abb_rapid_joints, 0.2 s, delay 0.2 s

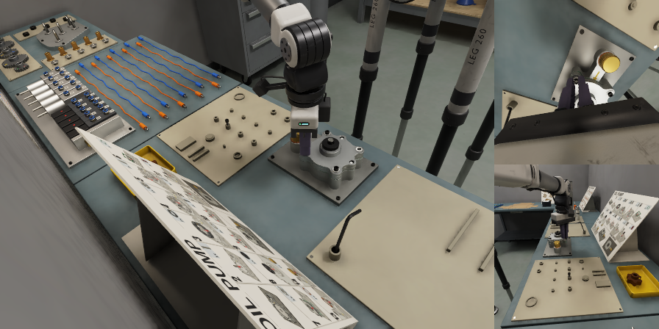R joints 42 102 -95 124 -82 80 121, 616 131 67, -1 0 -100, -65 -76 1, 8. Torso joints 586. Base. Camera 923 520 527, -28 -65 -71, -85 51 -13
MoveAbsJ [42.5,101.9,-94.9,124.1,-82.4,79.5,120.7], vmax, fine, tool0;
g_MoveTo 8.4;
Set_torso [586.4];
Set_base [0.0,0.0,0.0];

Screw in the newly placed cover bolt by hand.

MoveAbsJ [42.4,103.8,-95.9,123.9,-81.3,77.4,150.9], vmax, fine, tool0;
g_MoveTo 5.6;
Set_torso [585.6];
Set_base [0.0,-0.1,0.0];
